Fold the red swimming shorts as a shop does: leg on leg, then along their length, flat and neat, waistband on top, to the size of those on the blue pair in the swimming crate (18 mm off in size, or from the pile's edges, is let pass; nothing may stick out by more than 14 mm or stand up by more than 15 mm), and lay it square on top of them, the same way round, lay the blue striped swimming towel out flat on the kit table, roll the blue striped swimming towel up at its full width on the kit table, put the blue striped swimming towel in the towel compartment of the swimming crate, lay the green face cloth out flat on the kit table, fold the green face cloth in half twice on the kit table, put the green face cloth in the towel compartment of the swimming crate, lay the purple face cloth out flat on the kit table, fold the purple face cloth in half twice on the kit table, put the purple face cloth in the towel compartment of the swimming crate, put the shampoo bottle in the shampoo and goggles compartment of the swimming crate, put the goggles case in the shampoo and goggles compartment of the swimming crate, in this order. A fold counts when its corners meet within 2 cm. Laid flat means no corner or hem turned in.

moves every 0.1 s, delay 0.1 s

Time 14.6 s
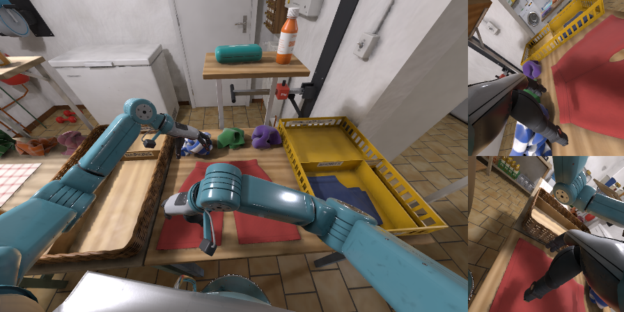C548 R465605287500600500403500524093t515494625i521601626m504603625e557582280 L460605351500600500408500461092t515506625i521399626m504397625e403579286 E509549

R481514492500495500500t500503500i500496500m500491500e491490508 L503514501500502500500t500497500i500504500m500509500
R482514492500495500500t500505500i500495500m500489500e490490507 L503514501500502500500t500495500i500505500m500511500
R482514493500495501500t500508500i500492500m500488500e490489507 L503514502500502500500t500492500i500508500m500512500
R482514493500495501500t500510500i500490500m500495500e489489506 L503514502500502500500t500490500i500510500m500505500
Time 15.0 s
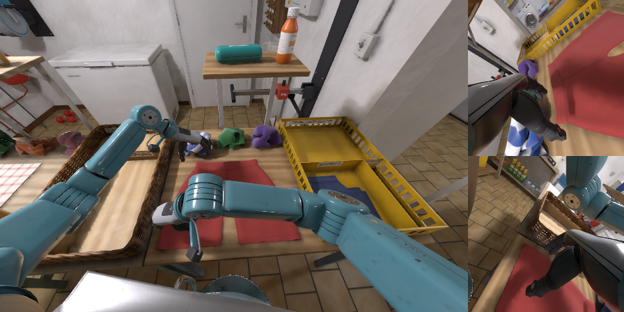C548 R459611285501600500402501518082t515498625i521596626m504593625e553579282 L461610352500600500407500463081t515502625i521404626m504407625e404581286 E509549

R482514493500495500500t500511500i500489500m500495500e486493503 L503514502t500489500i500511500m500505500
R482514493500496500500t500504500i500496500m500494500e484499499 L502514501500502500500t500496500i500504500m500506500
R482515493500496500500t500506500i500493500m500489500 L502514501t500494500i500507500m500511500
R482514493500495501500t500503500i500496500m500495500 L503513502500502500500t500497500i500504500m500505500
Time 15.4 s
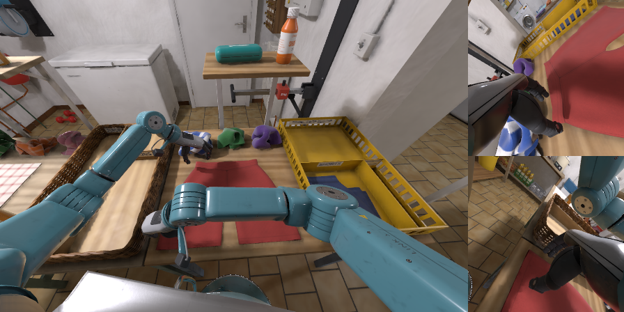C548 R451617281500600500401500511062t515508625i521586626m504585625e547576283 L462616353500600500406500466062t515492625i521415626m504415625e406582286 E509549

R486510494500496501500i500496500m500495500 L502510501i500504500m500505500
R494505497t500503500i500496500 Lt500497500i500504500
Rt500504500i500496500 L500501500t500496500i500504500
hold
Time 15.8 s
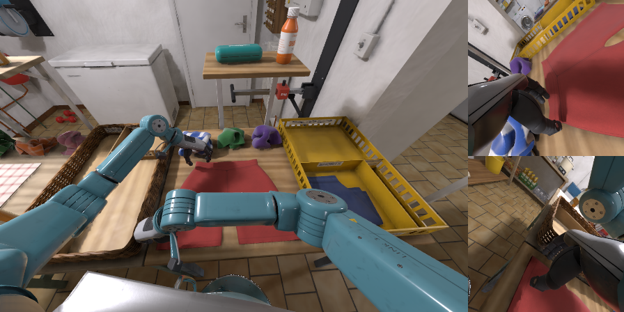C548 R446620280500600500400500507052t515512625i521580626m504579625e542577281 L463619353500600500406500467052t515488625i521420626m504421625e407583286 E509549

Ri500498500m500498500 Li500502500m500502500
R500503500t500502500i500499500m500499500 L500503500500501500500t500498500i500501500m500501500
R500507500500499500500t500506499i500496499m500498499 L500507500t500494499i500504499m500502499
R500509500500498500500t500501500i500501500m500501500 L500510499500502500500t500499500i500499500m500499500
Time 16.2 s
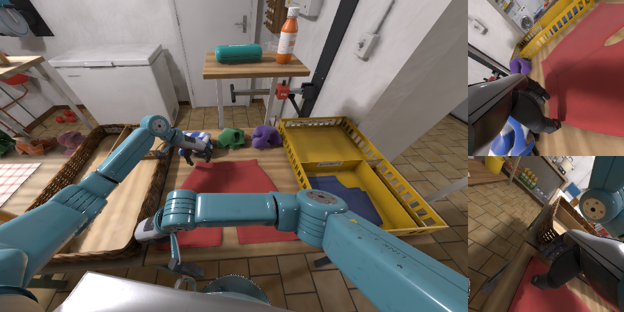C548 R446621279500600500400500507047t515515625i521577626m504577625e543577281 L463620353500600500405500468047t515485625i521423626m504423625e407583286 E509549

R500508500i500501500m500501500 L500510499501503500500i500499500
R500507500500498500500 L500509499
R500507500 L500507499500502501500
R500506500 L500506500
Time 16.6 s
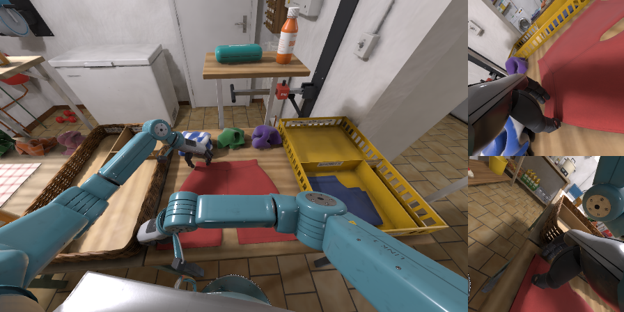C548 R446624280500600500400500504046t515516625i521577625m504578625e543578281 L463624353500600500404500471046t515484625i521423625m504422625e408584285 E509549

R500504500 L501504500500501500500
R500503500 L501503500
R500503500 L500503500
hold
